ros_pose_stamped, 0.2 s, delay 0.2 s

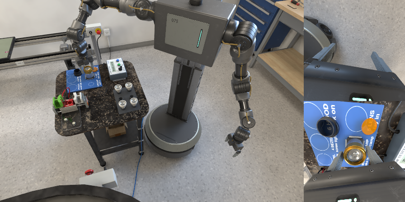R 267 -647 828, 0 0 -100, -88 47 0, 68. L 180 490 519, 0 0 -100, 77 64 0, 110. Base. Camera 968 245 1730, -57 -29 -77, -47 88 2
right_pose: {position: {x: 0.2668, y: -0.6469, z: 0.8283}, orientation: {x: -0.515, y: 0.857, z: 0.002, w: 0.002}}
right_gripper: {position: 0.0679}
left_pose: {position: {x: 0.1802, y: 0.4899, z: 0.5185}, orientation: {x: -0.423, y: -0.906, z: 0.001, w: 0.001}}
left_gripper: {position: 0.1100}
base: {forward: 0.0000, left: 0.0000, turn_left: 0.000}

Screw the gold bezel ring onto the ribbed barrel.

right_pose: {position: {x: 0.2672, y: -0.6461, z: 0.8280}, orientation: {x: -0.522, y: 0.853, z: 0.002, w: 0.002}}
right_gripper: {position: 0.0279}
left_pose: {position: {x: 0.1802, y: 0.4901, z: 0.5183}, orientation: {x: -0.423, y: -0.906, z: 0.001, w: 0.001}}
